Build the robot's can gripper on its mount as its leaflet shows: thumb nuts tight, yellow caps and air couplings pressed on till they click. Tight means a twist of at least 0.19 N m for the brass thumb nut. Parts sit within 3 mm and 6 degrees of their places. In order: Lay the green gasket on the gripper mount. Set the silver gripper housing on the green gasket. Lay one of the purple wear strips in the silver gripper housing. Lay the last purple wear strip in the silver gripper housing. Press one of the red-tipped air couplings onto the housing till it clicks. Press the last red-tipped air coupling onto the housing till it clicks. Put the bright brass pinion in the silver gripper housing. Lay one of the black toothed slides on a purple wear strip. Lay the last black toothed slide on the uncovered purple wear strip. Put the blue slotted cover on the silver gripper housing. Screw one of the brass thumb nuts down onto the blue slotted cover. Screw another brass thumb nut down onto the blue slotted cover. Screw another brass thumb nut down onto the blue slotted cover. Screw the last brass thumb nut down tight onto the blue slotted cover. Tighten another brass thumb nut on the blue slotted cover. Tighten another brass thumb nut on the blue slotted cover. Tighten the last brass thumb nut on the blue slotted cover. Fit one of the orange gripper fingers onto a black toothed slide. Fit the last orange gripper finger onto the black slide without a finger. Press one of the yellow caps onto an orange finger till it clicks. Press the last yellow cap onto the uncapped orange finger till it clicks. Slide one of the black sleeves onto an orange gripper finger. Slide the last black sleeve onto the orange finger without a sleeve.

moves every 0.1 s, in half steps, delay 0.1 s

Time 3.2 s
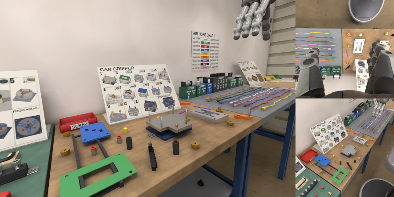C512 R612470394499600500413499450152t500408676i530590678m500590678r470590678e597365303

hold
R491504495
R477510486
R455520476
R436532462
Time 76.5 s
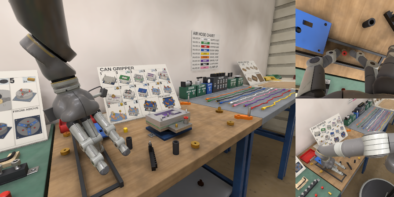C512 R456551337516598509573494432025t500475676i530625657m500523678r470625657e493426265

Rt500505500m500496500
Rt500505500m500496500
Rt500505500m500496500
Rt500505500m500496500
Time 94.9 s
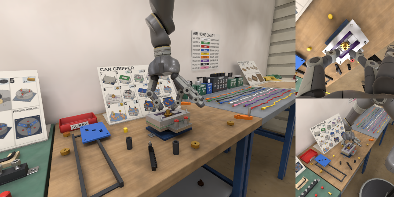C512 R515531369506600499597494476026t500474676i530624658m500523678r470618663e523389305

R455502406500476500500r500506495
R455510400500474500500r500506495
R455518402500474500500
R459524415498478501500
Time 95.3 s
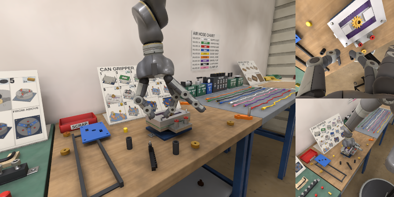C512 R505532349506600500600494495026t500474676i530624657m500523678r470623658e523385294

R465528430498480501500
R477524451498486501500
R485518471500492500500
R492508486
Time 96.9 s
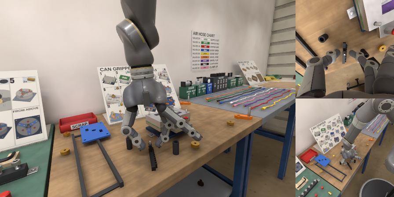C512 R498548334506600500599494508026t500474676i530624657m500523678r470625657e515392291

hold
hold
hold
Rt500504500m500495500
hold
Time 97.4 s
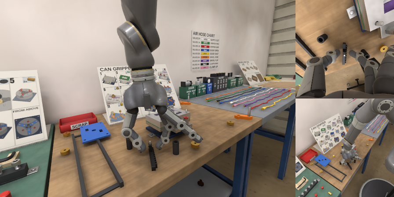C512 R498549334506600500600494508026t500474676i530624657m500523678r470625657e515392292

Rt500504500
Rt500504500m500495500
Rt500504500m500495500
Rt500504500m500495500
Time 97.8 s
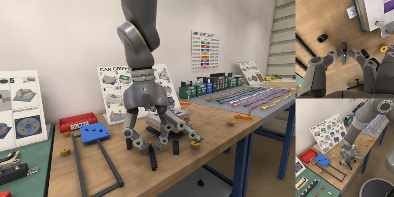C512 R498549334506600500599494508016t500478676i530624657m500518678r470625657e515392292

Rt500504500m500495500
Rt500504500m500495500
Rt500504500m500495500
Rt500502499m500496498
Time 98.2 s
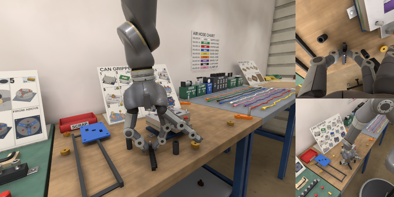C512 R498549334506600500599494508006t500483676i530624657m500512678r470625657e515392292

Rt500509496i500497502m500486493r500497502
Rt500515493i500494505m500476487r500493506
Rt500518492i500493506m500473486r500493506
Ri500492506m500473486r500492506
Ri500492506r500492506
Ri500492506r500492506
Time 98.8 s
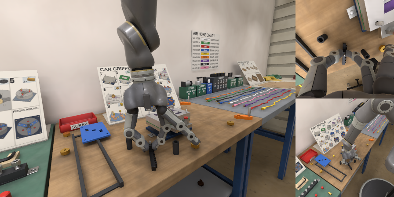C512 R498549334506600500599494508003t500484675i530615665m500510677r470615665e515392292

R500498500i500492505r500492505
Ri500492505r500492505
Ri500494504r500493504
Ri500493504r500493504
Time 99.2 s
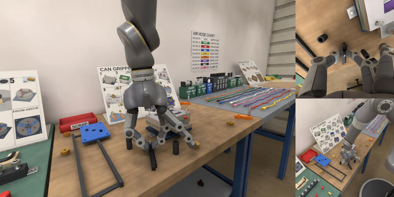C512 R498549334506600500599494508003t500484675i530606671m500510677r470607671e515392292

hold
R500494500i500498501r500495502
R500480500i500498501
R502466506500502500500i500498501r500497501
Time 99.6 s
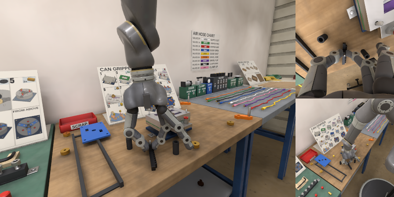C512 R498548334506600500599494508003t500484675i530600674m500510677r470600674e515392292

R503452518497510499500r500496501
R503442538497524497500
R501436563497538497500
R506438580495550498500
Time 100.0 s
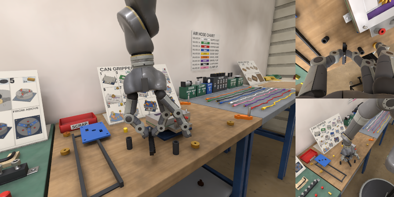C512 R499539338506600498600494499003t500484675i530599675m500510677r470595676e519387289

R515446591497556497500
R527460597496556495500
R536472600496558495500
R545486600497560493500
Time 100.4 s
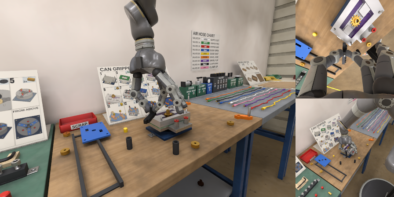C512 R502527357506600493591491460003t500484675i530599675m500510677r470594676e519389294

R551498593499560492500
R549510579499554492500
R543516560498544494500
R533520540500530496500
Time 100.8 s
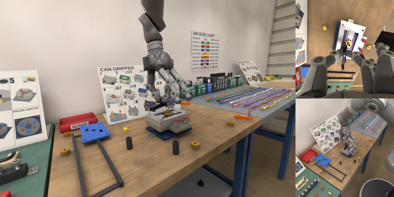C512 R512526377508599487564485425003t500484675i530599675m500510677r470594676e516398307

R517520519502514499500
R503516503
hold
R502500499
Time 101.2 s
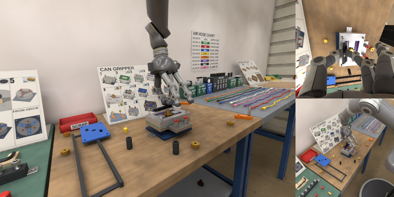C512 R517530383507599486553484417003t500484675i530599675m500510677r470594676e514403312

hold
R500498500500500500500
R499500498
R502502495
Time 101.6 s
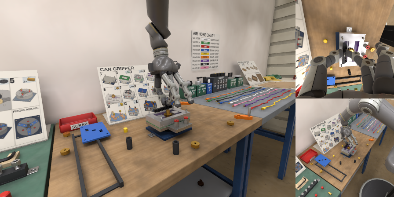C512 R517530383507599486553484417003t500484675i530599675m500510677r470594676e514403312

R505502491
R505502491
R503504492498500501500
R503504492
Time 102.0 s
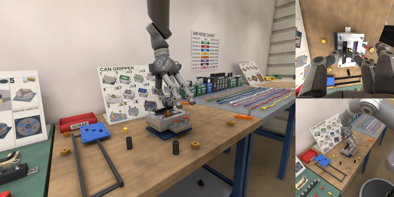C512 R518531381507599486553484417003t500484675i530599675m500510677r470594676e514403312

hold
R500502500
R499504503
R500504504
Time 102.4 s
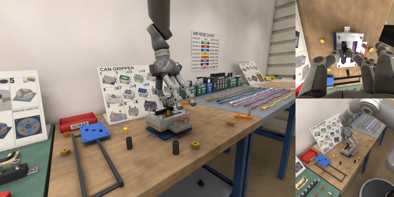C512 R518532380507599485553484417003t500484675i530599675m500510677r470594676e514403312

R499502503
R496502500501500502500
R497504499503500503500
R502504499506500504500
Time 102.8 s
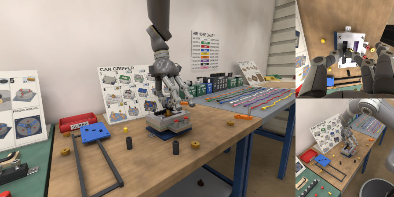C512 R517533381506599486553484417003t500484675i530599675m500510677r470594676e514403312

R504502498506502504500
R506502499506500504500
R507502501505500502500
R506500499503500501500
